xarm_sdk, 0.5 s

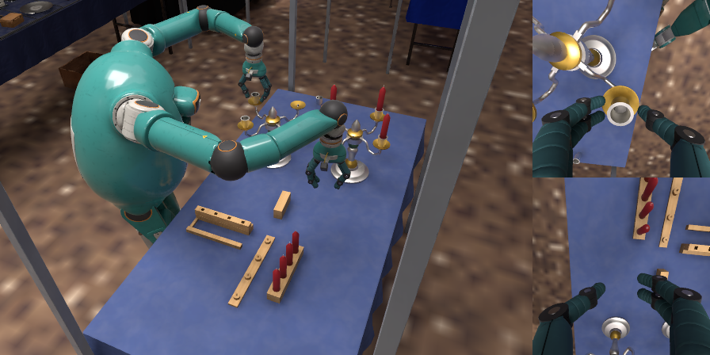R 498 -412 1011, 0 0 -100, -87 49 0, 43, tips 0 -31 145, 12 30 147, -12 30 146. L 421 157 984, 0 0 -100, -84 53 0, 44, tips 0 31 145, 12 -30 147, -12 -30 146. Base. Camera 98 -1309 1883, 18 73 -66, 97 -25 -2
right.set_servo_cartesian([497.5, -411.7, 1010.9, -179.8, 0.1, -119.5])
right.set_gripper_position(292)
right.move_thumb(0.0, -30.5, 145.5)
right.move_index(11.5, 30.0, 146.6)
right.move_middle(-11.5, 29.8, 146.3)
left.set_servo_cartesian([420.6, 157.3, 984.0, 180.0, -0.2, -122.3])
left.set_gripper_position(298)
left.move_thumb(0.0, 31.3, 145.4)
left.move_index(11.5, -29.8, 146.9)
left.move_middle(-11.5, -30.2, 146.5)
base.move(0.0, 0.0, 0.0)

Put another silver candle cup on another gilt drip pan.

right.set_servo_cartesian([497.5, -411.8, 1011.0, -179.8, 0.1, -119.5])
right.set_gripper_position(298)
right.move_thumb(0.0, -30.2, 145.3)
right.move_index(11.5, 30.7, 146.7)
right.move_middle(-11.5, 29.9, 146.2)
left.set_servo_cartesian([420.1, 157.2, 1038.1, 180.1, -0.1, -121.4])
left.set_gripper_position(296)
left.move_thumb(0.0, 31.7, 145.3)
left.move_index(11.5, -29.9, 146.9)
left.move_middle(-11.5, -30.1, 146.5)
